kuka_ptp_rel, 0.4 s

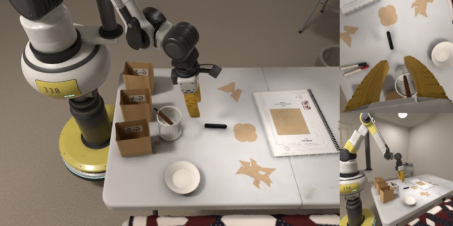R joints -61 35 149 4 78 -23, 279 486 129, 4 21 -98, 99 -12 1, 43. Torso joints 118. Camera 802 402 806, -59 0 -80, 1 100 -1

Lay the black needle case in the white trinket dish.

PTP_REL {A1 -2.95, A2 11.51, A3 8.20, A4 1.37, A5 -9.66, A6 6.37}
GRIP(42.4)
